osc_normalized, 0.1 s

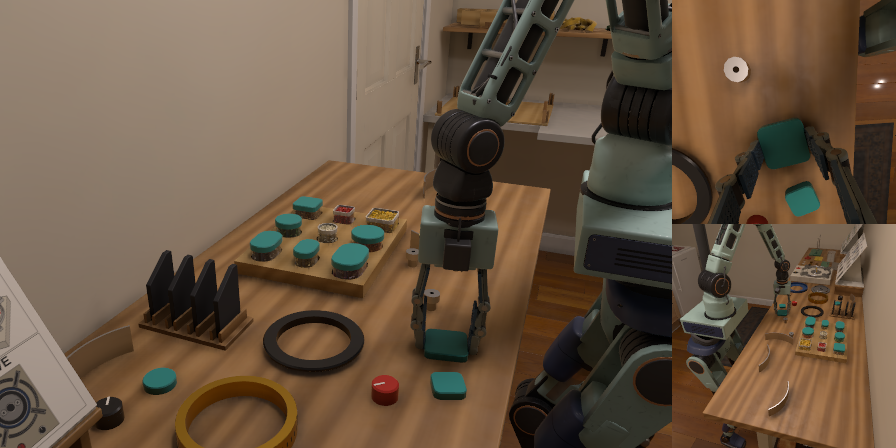R 254 313 22, 0 0 -100, -98 -20 0, 59. Base. Camera 149 1008 496, 33 -85 -41, -93 -37 0

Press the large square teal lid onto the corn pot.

[0.000, 0.000, 0.000, 0.000, 0.000, 0.000, 0.28, 0.000, 0.000, 0.000]
